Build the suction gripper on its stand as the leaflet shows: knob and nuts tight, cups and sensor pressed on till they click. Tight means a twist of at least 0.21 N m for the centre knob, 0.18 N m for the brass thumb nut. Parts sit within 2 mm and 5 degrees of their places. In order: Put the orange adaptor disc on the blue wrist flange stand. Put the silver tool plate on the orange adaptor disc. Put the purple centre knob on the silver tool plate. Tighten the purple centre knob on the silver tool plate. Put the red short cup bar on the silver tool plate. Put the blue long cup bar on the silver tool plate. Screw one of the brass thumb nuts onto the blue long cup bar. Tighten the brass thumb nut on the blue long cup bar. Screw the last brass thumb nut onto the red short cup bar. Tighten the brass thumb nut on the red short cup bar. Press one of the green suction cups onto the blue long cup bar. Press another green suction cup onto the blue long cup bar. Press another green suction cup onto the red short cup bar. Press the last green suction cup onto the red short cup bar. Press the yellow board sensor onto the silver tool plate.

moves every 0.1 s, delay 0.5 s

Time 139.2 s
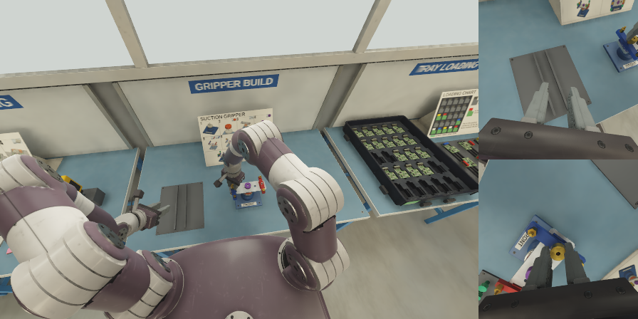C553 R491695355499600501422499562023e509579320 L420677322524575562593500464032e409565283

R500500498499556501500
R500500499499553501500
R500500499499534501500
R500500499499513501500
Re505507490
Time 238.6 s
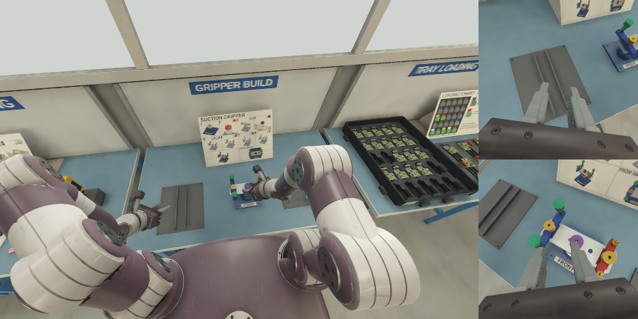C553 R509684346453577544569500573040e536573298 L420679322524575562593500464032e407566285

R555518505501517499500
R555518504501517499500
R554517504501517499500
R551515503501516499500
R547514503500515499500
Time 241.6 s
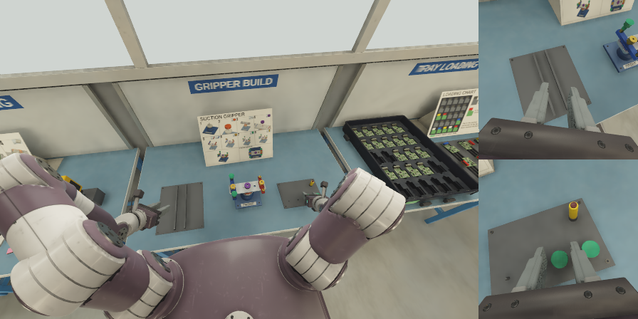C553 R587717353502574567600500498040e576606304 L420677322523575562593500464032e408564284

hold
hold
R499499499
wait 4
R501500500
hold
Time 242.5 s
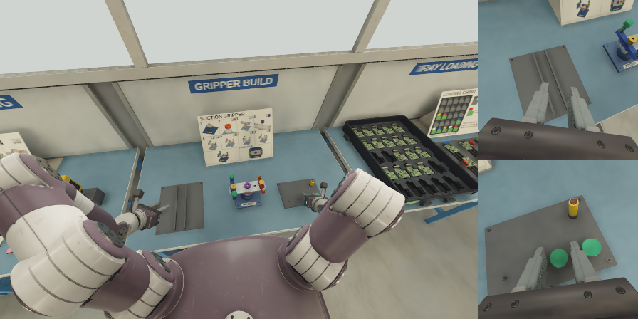C553 R587719353502574567600500498040e576607304 L420677322524575562593500464032e408564284

hold
hold
R500499499500500500460
hold
hold
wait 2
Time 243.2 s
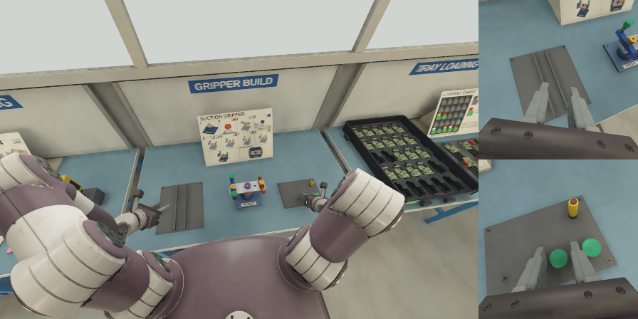C553 R588719353502574567600500498040e576608304 L420677322524575562593500464032e408564284

hold
R499490499
R498480499
R491472502501498500500
R482469505501495500500
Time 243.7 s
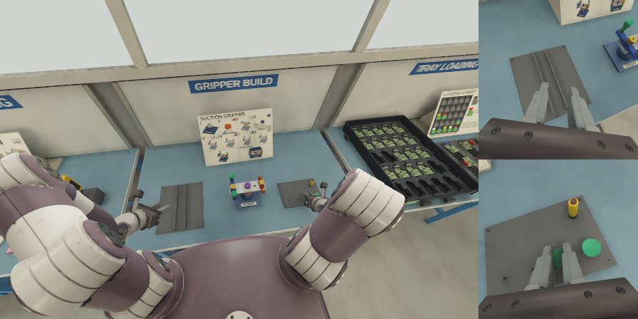C553 R588719353502574567600500498018e576608304 L420677322524575562593500464032e408564284

R468470510500491500500
R457473514500487500500
R451477517500485501500
R449479518500484501500
R448480517500484501500
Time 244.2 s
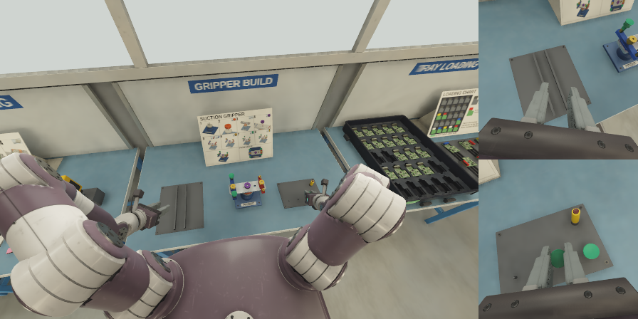C553 R585710354501574567600499499022e575601304 L420677322524575562593500464032e408564284

R448479516501484501500
R449479516501484501500
R451480515500485501500
R455482514500486501500
R458483513500487501500
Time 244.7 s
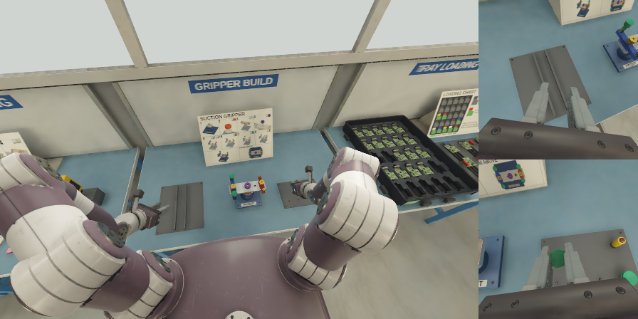C553 R563698362486575565598499522023e563589307 L420677322524575562593500464032e408564284

R462485511501488501500
R466487510501489501500
R470490508500490501500
R474492507500492500500
R480497506500494500500
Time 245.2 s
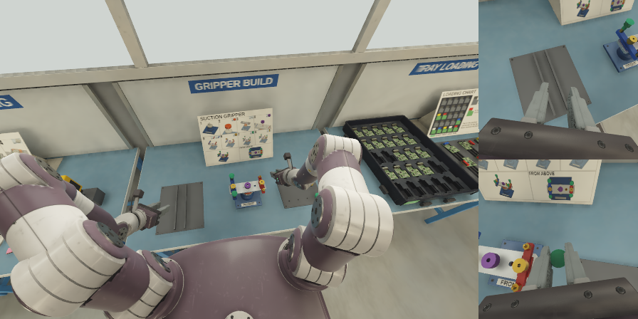C553 R539689370470575559589499545023e551581311 L420677322524575562593500464032e408564284

R486502504500495501500
R493506501
R498507499
R500504499
hold
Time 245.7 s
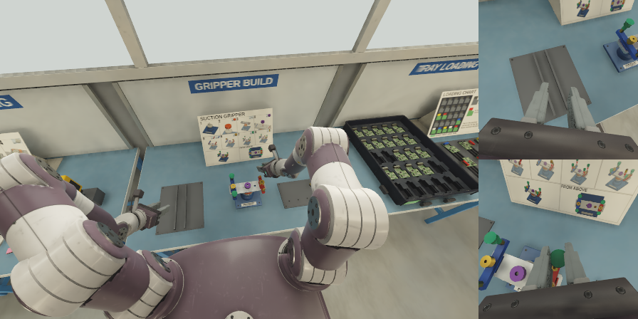C553 R523684376461575554580499560023e544577315 L420677322524575562593500464032e408564284

hold
hold
R502500497
R502500495
R502500494
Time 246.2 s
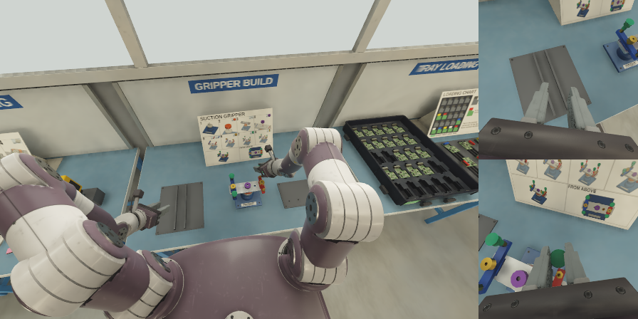C553 R520686377458574552578500562023e542580317 L420677322524575562593500464032e408564283

R502500494
R503500495
R502500495
R502501494
R502501494
R502500494
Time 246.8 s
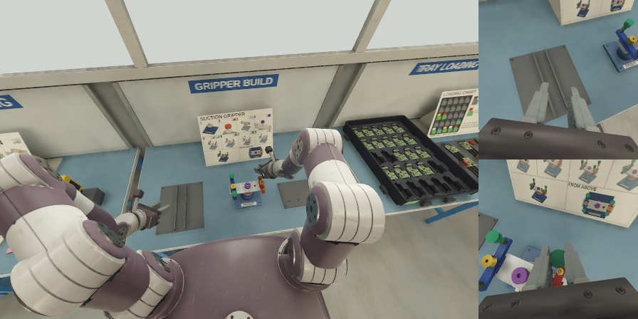C553 R521687375458574552578500562023e542580316 L420677322524575562593500464032e408564283

R502500495
R503501494
R503501494
R502502496
R500503498
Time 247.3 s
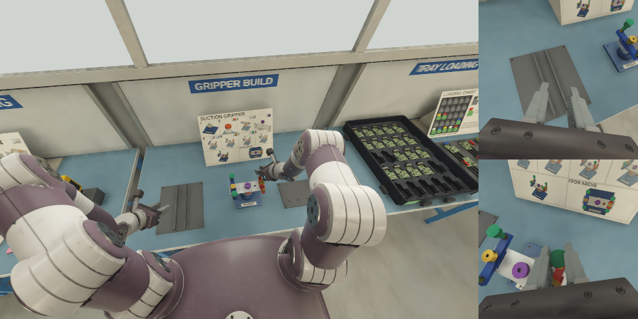C553 R522687373458574552578500562023e543580315 L420677322524575562593500464032e408564284

R500504499
R500504499
R501504499
R501505499500500499500
R501505499
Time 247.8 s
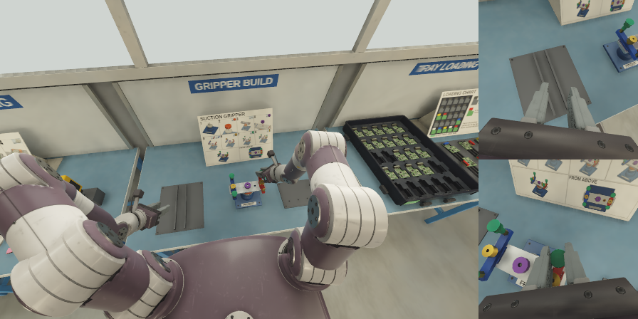C553 R523689371458574552578500562023e544580315 L420677322524575562593500464032e408564284

R500504498
R501499499
hold
hold
hold
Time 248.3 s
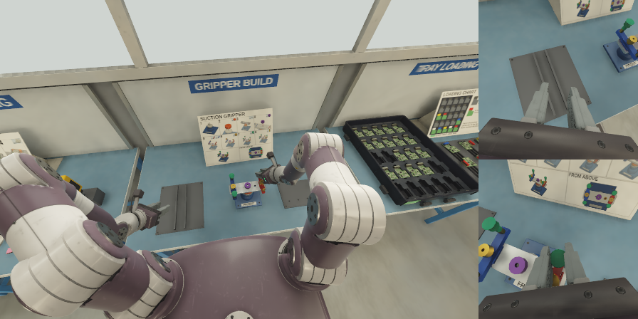C553 R523691371459574552578500562023e544583316 L420677322524575562593500464032e408564284

R500499498
hold
hold
R501501499
R501503499
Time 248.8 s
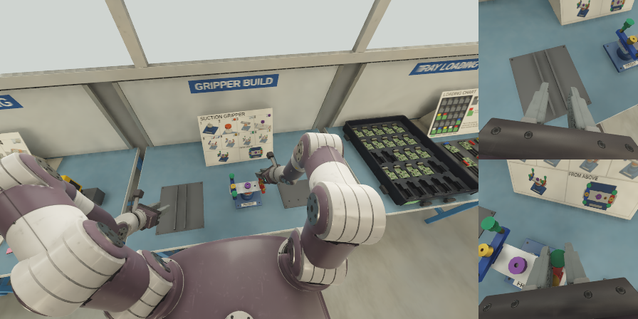C553 R523691371459575552578500562023e544583316 L420677322524575562593500464032e408564283

R501505499
R501507499
R501500500500500500500
R501499499
hold
R501499499500500500500
